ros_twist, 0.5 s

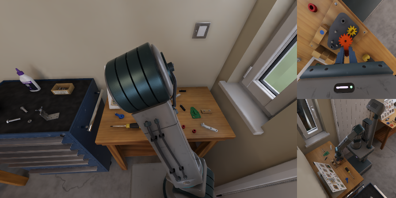R 404 61 85, 0 1 -100, -70 71 1, 13. Base. Camera 3 146 683, 68 -3 -73, -5 -100 0

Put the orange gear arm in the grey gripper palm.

twist: {linear: {x: 0.002, y: -0.001, z: -0.010}, angular: {x: 0.00, y: 0.00, z: 0.00}}
gripper: {position: 0.000}
cmd_vel: {linear: {x: 0.000, y: 0.000}, angular: {z: 0.000}}
